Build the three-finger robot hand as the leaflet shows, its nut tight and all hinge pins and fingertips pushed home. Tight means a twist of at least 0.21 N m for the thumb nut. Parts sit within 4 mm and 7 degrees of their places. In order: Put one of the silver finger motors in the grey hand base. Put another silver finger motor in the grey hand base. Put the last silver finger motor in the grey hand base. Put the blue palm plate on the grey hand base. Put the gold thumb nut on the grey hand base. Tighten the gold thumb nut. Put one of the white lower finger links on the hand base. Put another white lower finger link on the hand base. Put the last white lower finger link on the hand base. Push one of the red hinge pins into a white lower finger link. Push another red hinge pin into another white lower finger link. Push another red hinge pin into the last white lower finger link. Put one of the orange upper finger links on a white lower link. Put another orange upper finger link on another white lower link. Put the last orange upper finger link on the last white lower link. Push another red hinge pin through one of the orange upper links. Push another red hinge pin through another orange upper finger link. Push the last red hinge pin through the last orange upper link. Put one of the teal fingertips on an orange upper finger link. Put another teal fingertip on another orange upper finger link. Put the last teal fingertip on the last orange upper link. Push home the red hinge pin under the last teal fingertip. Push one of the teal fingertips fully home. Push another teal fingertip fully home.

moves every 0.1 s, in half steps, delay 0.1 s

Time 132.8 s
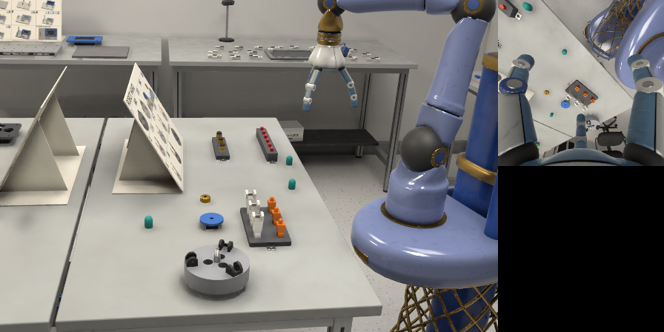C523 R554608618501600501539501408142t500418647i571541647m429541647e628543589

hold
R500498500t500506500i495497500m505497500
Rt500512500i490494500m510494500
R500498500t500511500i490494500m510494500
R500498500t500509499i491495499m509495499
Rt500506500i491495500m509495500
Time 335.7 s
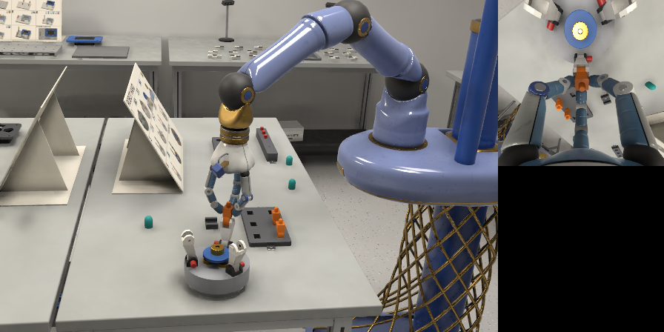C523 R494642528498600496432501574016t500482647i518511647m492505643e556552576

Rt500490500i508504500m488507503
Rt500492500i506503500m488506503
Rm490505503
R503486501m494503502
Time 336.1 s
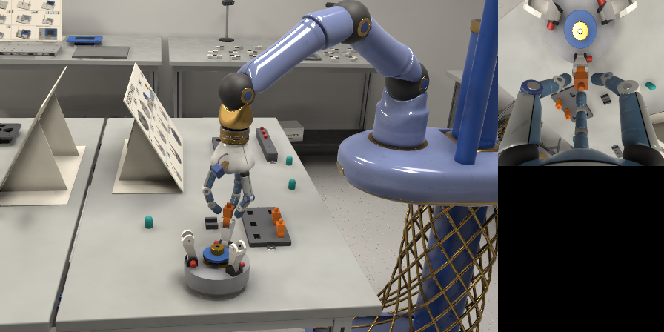C523 R494642528498600496432501574036t500473647i524514647m481511645e556552576

R503472501
R500462500m498501500
R497458499
R497462499
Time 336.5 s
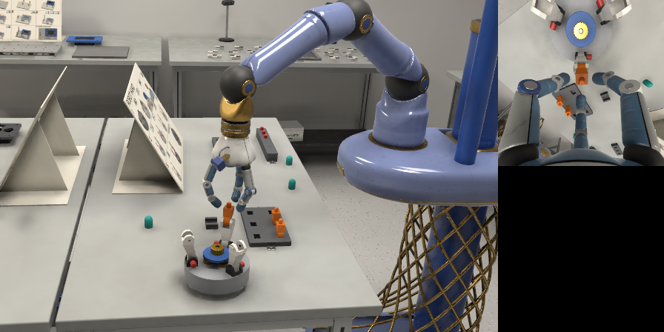C523 R494636528498600496432501574039t500472647i524514647m477514646e557549577

R500470500
R500482500
R500492500
R500498500
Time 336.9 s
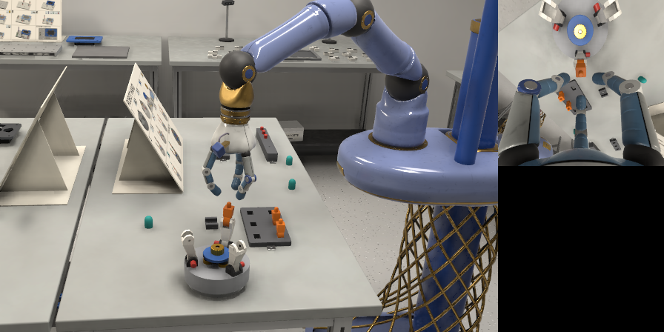C523 R493631528498600496432501574040t500472647i524514647m476514646e558548578

R500498500
hold
hold
R500488500
R500480500
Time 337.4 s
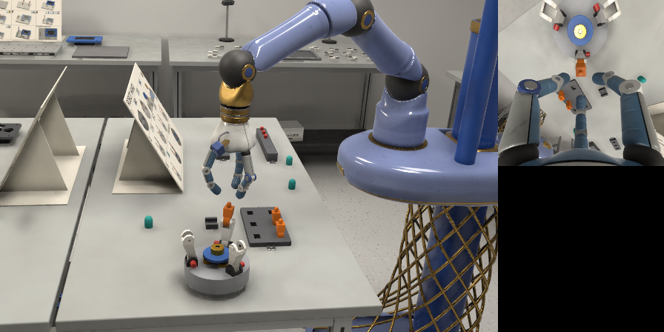C523 R493630528498600496432501574040t500472647i524514647m476514646e558548578

R501478502
R501482502
R501486502
R500492500
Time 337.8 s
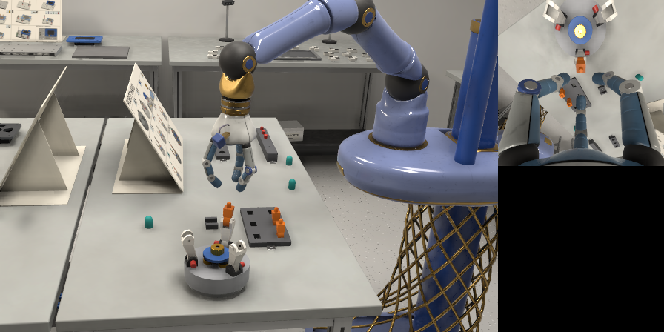C523 R494626528498600496432501574040t500472647i524514647m476514646e558547578

R500496500
hold
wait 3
B500505500
B501513500
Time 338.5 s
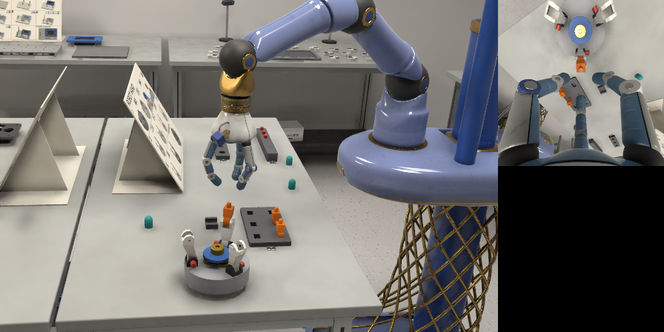C523 R494625528498600496432501574040t500472647i524514647m476514646e558546578

R501500497 B502523500
B502531500
B502538500
B503543500
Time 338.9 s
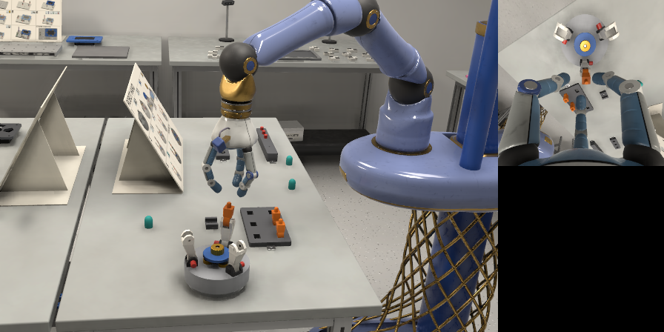C523 R495625515498600496432501574040t500472647i524514647m476514646e559546566

B504547500
B504549500
B503548501
B503545500
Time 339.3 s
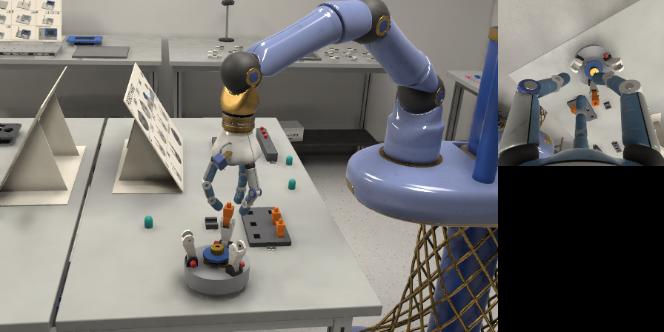C523 R496626495498600496432501574040t500472647i524514647m476514646e561546546

B503540500
B502533500
B501525500
B501516500
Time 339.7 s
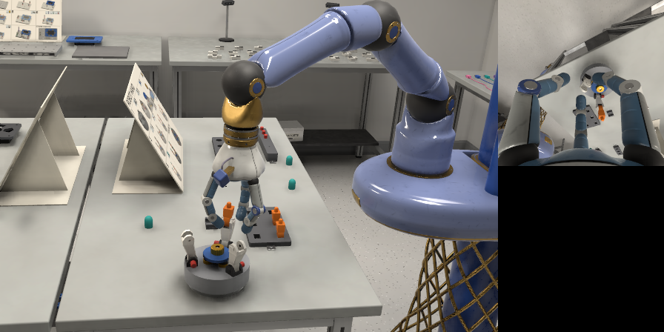C523 R497626481498600497432501574040t500472647i524514647m476514646e562546532

R499498503
hold
hold
hold
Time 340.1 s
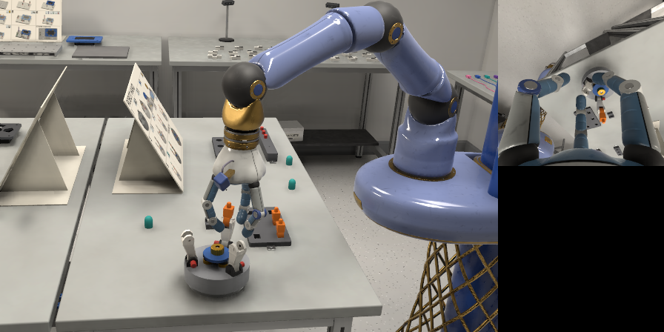C523 R497625480498600496432501574040t500472647i524514647m476514646e562546530

hold
hold
R505498520500498500500
R510498540500494500500
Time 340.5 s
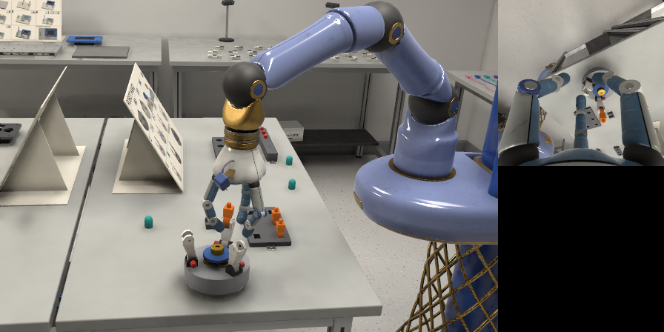C523 R497625481498600496432501573040t500472647i524514647m476514646e562545531

R517500567500492500500
R520502584502490499500
R523500605502488499500
R530500620502486499500
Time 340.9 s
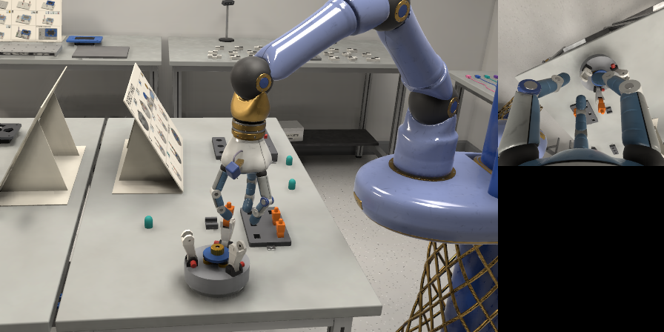C523 R501626497498600496427501568040t500472647i524514647m476514646e567534541

R534502627502484499500
R535504624503484498500
R535508624503484498500
R534512627503484498500
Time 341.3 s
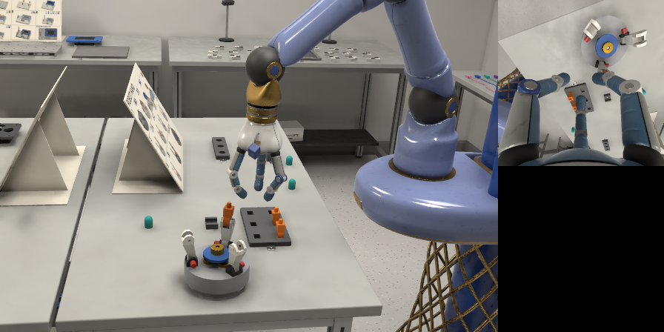C523 R508627523499600497419501559040t500472647i524514647m476514646e574523555

R532518628503486498500
R530524624502486499500
R529534622502484499500
R526546617503484498500
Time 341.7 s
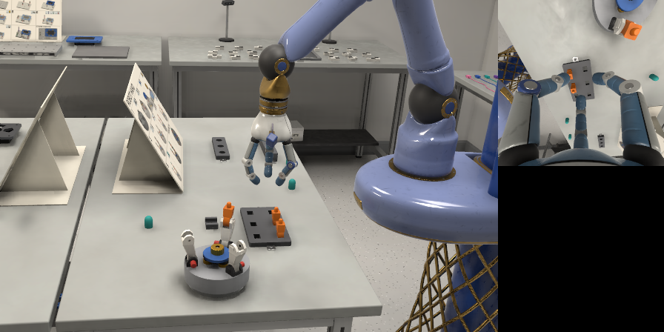C523 R515632549499600497413501550040t500472647i524514647m476514646e578519565

R525562611503484498500
R525574599502486499500
R520588576502488499500
R513596553503490501500
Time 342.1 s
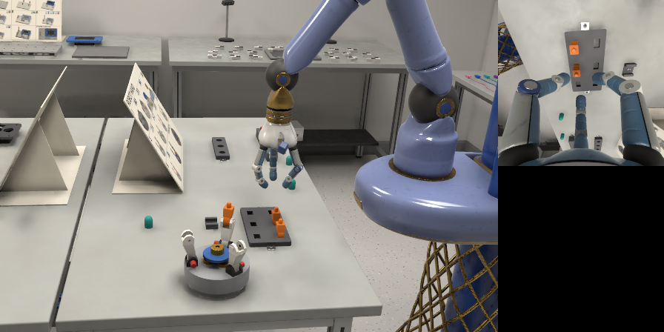C523 R520647569500600498409501540040t500472647i524514647m476514646e571521571

R507592531503494501500
R504574514
R504556502
R503540498
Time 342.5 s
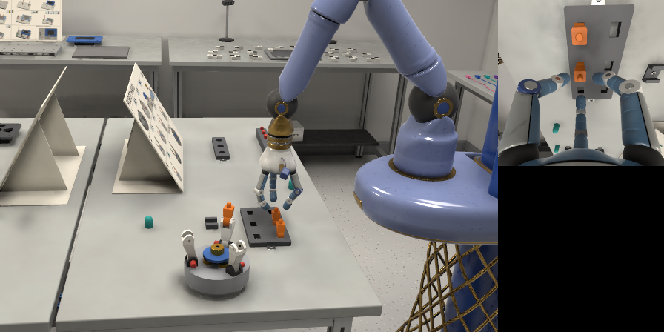C523 R521664573500600499407501538040t500472647i524514647m476514646e559529572

R502520499
R501508502
hold
R500500500
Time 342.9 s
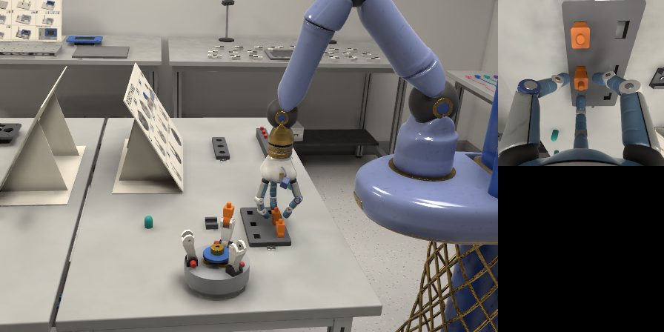C523 R521667573500600499408500538040t500472647i524514647m476514646e556531572

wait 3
Rt500503500i497498500m502499500
Rt500508500i492495500m507496500
Rt500512500i489493500m510494500
Rt500506500i495497499m505497500
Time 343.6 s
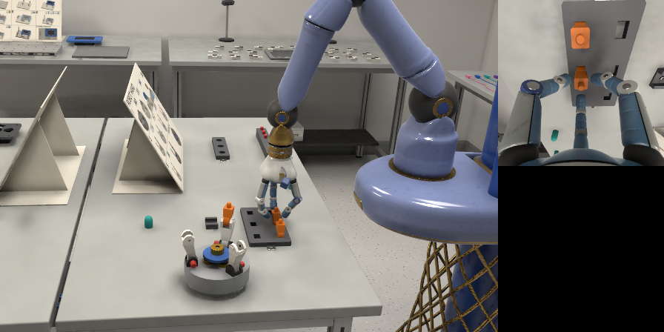C523 R521667573500600499408500538027t500479647i519511647m481511646e557531572

Rt500504498i494496497m505497498
Rt500506497i491494495m507496496
Rt500509496i489493494m509495495
Rt500508497i491494496
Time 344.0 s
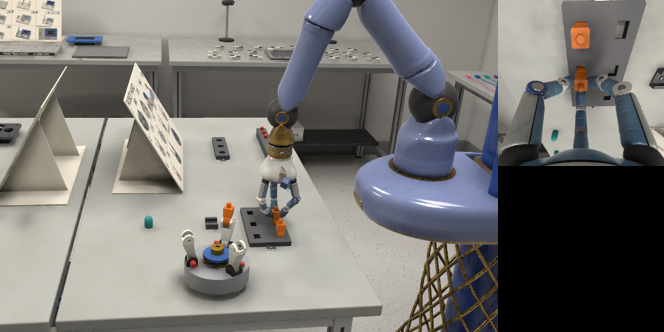C523 R521667573500600499408500538016t500482646i514510646m489506643e557531572

R500496500i492493496
R500482500i492492496m502499500
R500462500500498500500i492491495
R496442498499494498500
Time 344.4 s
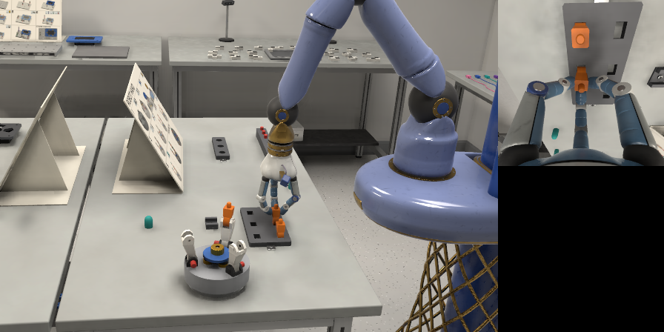C523 R521663573500600499407500537014t500483646i514510646m491505643e560529572

R492428491497486499500
R478418476495470499500
R465412458493456497500i494491496m502499499
R447410439492440498500
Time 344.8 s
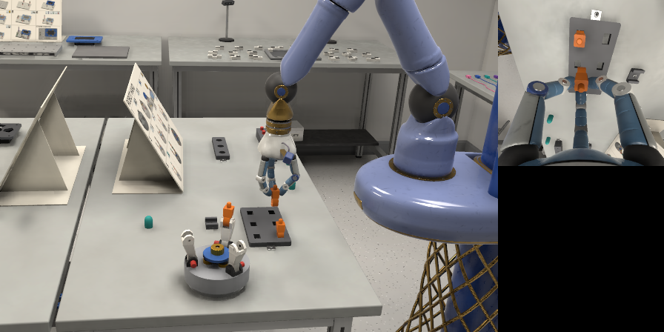C523 R517646568501600496402502519013t500483646i514510646m491505643e570522573

R435414422488430500500
R429426412487426501500
R425436405487424501500i494490496
R421448400486424504500
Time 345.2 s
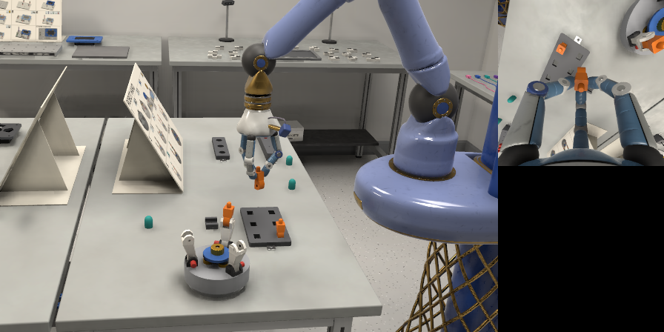C523 R504630550505599490405501468013t500483646i514510646m492505643e568523573

R419456397484426505500
R418466395484428508500
R416474394482428509500
R417486396483430510500
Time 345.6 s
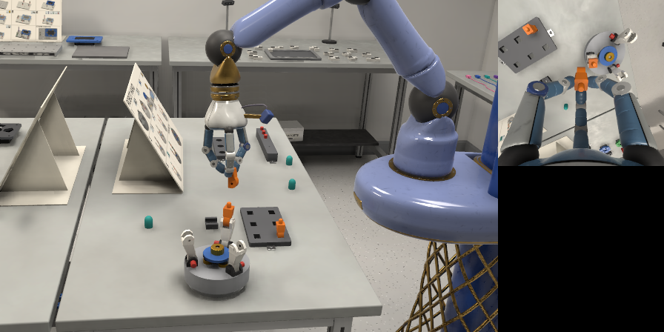C523 R488622528508598483434492425013t500483646i515509646m492505643e554533569

R422496402483434510500t500508497i494489496m501499499
R433512412486448511500
R443526429489464509500
R462540448492478507500
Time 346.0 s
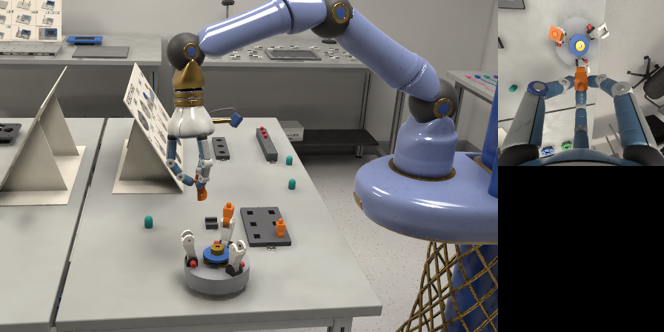C523 R475623510510597477468482407013t500482646i516508647m492504642e541551561

R477552469495490503500
R491550485
R497538495
R502524499
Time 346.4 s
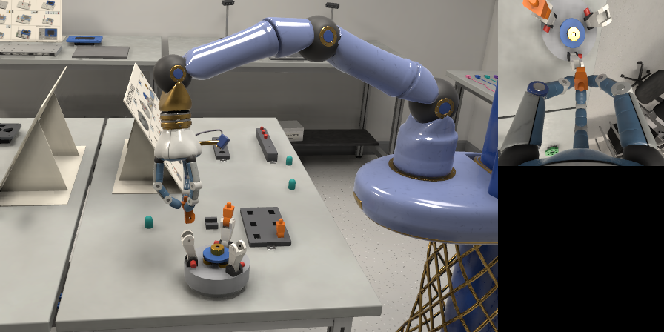C523 R472632506510596476472480406013t500482646i516508647m492504642e537559559

R501512502
hold
hold
R500500500
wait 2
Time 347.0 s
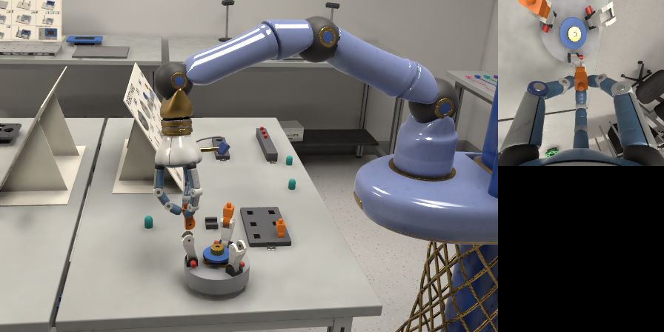C523 R472634506510596476472479406013t500482646i516508647m492504642e537559559

R497502499496502498500
R496506500492502495500i492490494m500500499
R496508500493502497500
R497508502
R500508500
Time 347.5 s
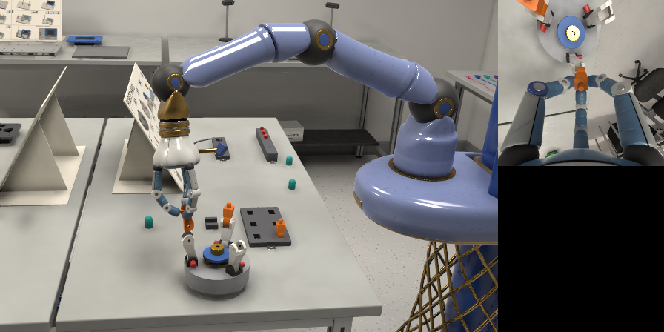C523 R471635506512595472470476407014t500482646i516508646m492505642e536561560

R500506500
R501504502
R499502503
R499502503502500499500
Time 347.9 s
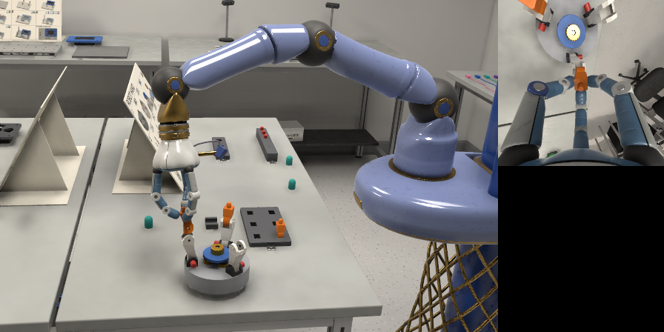C523 R471636506512595472470476407014t500482646i516508646m492505642e536561560

R501502502504500500500
R502500499511500503500t501507496i493491495m500499500
R501500495515500505500
R502500492517500506500t500508496i492492495m501499500
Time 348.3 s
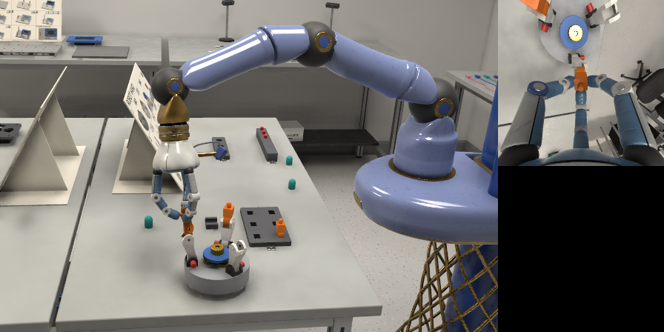C523 R471637506511597477471481406014t500482646i516508646m492504642e536562557

R501502490519500505500
R503502489519500505500i492491495m500501501
R502504492516500504500
R501502497511500503500
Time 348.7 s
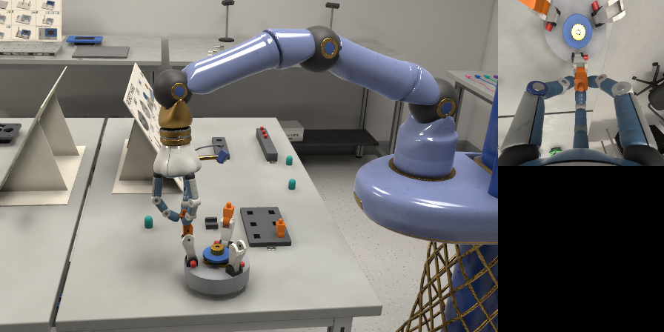C523 R471638504507599489471492405014t500482646i515509646m492505642e538563551

Rm502499499
R500500500
hold
Rm499500500
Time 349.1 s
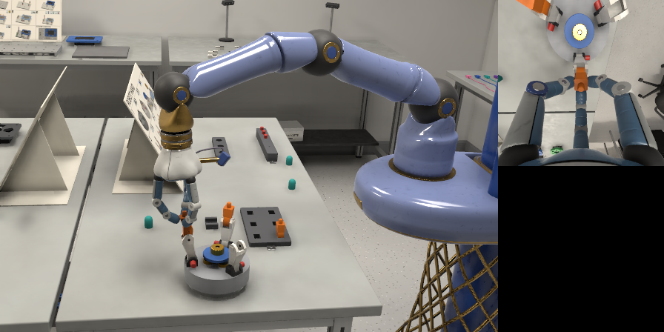C523 R471638504507600493471495404013t500482646i515509646m492505642e538564550

hold
hold
Rm501499499
hold
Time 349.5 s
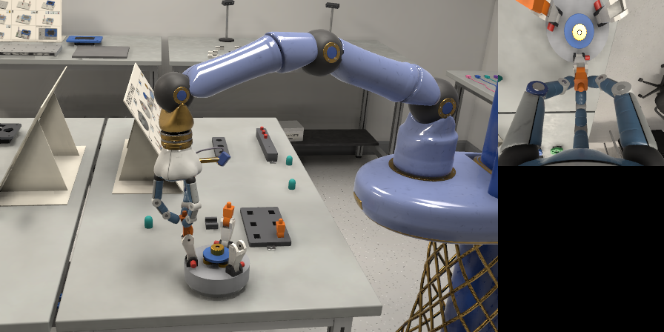C523 R471638504507600493471495404014t500482646i515509646m491505642e538564550

hold
Rm500501500
hold
hold
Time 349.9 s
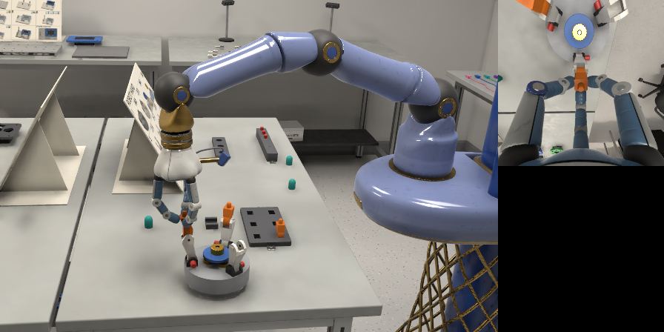C523 R471638504507600493471495404014t500482646i515509646m492505642e538564550

Rm501499500
hold
hold
Rm499500500
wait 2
Rm502499499
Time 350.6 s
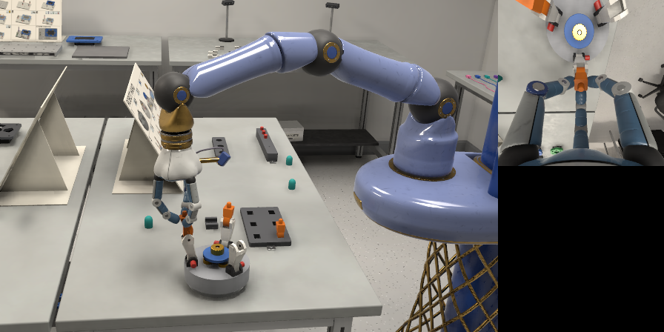C523 R471638504507600493471495404014t500482646i515509646m491505642e538564550

hold
hold
Rm500501500
hold
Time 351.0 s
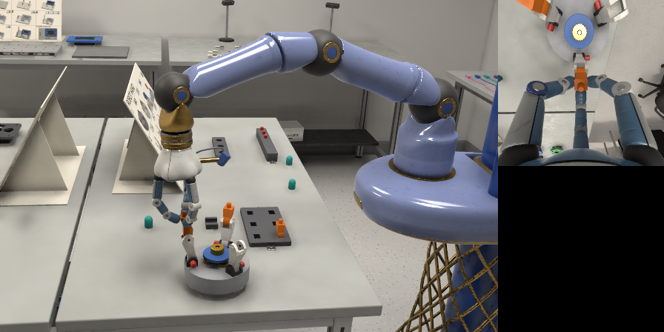C523 R471638504507600493471495404013t500482646i515509646m492504642e538564550

hold
Rm501499500
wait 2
Rm499500500
hold
R501504497506498499500
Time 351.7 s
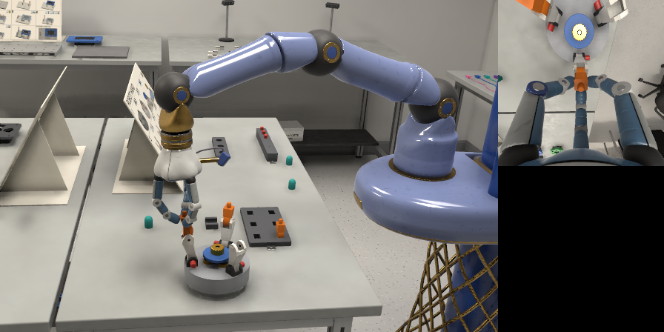C523 R471638504507600493471495404014t500482646i515509646m492505642e538564550

R500508496511498498500m501499499
R500512493512498500500
R502512496
R502508499503500501500
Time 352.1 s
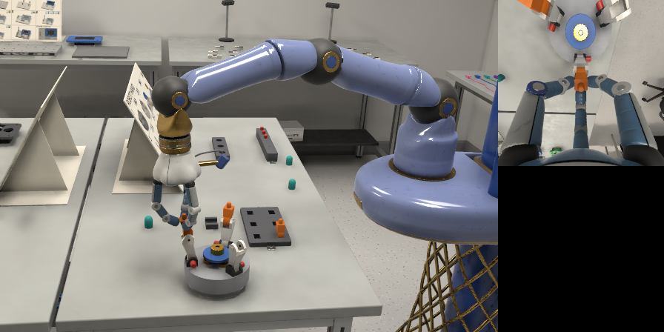C523 R471640503507600499472501404013t500482646i515509646m492504642e538569546

R499506503501500502500m500501500
hold
R500500500499500503500
R500500500m501499500
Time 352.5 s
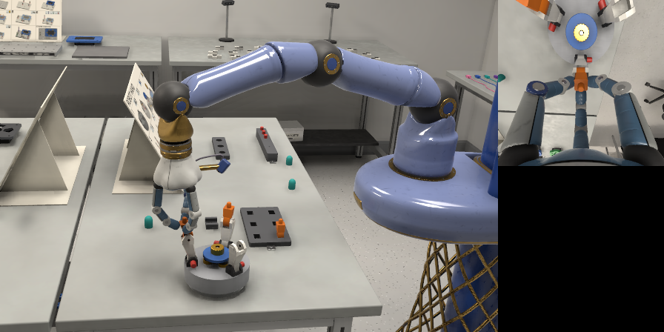C523 R471641503506600500472502404014t500482646i515509646m492505642e538568546

R500502500
hold
hold
hold
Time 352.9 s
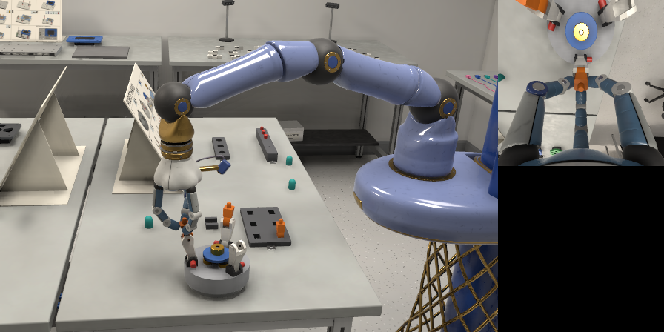C523 R471642503506600499472501404013t500482646i515509646m492505642e538568546

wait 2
R500502500t500507497i493492496
Rt500503499i497496498
Rt500499500i501500500m499500500
Ri501500500m499501500
Rt500498500i501501500m498501500
Rt500498500i502501500m497502500
Rt500496500i503502500m496502501
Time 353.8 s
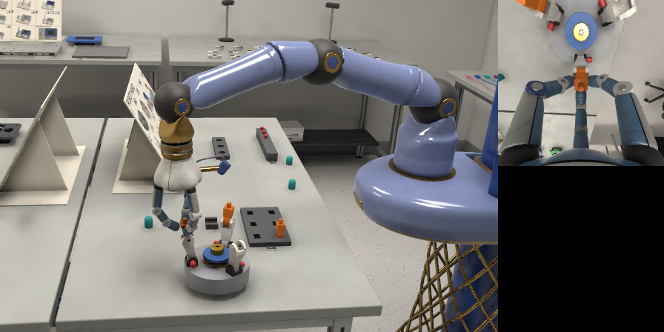C523 R471642503506600499472501404017t500480646i517510646m491505642e538568546

Rt500492500i507504500m489506503
Rt500494500m489507503
Rm490506503
Rt500498501m494504502
